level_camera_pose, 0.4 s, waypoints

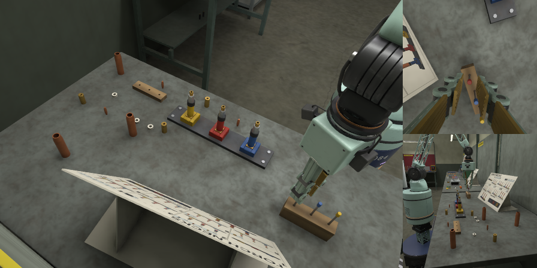R 278 568 322, 0 100 0, 84 0 55, 28. Base. Camera 699, 5 76 65, 100 -6 0
R570642331500600500584500555028 B500500500

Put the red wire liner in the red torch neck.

R570643331500600500584500555000
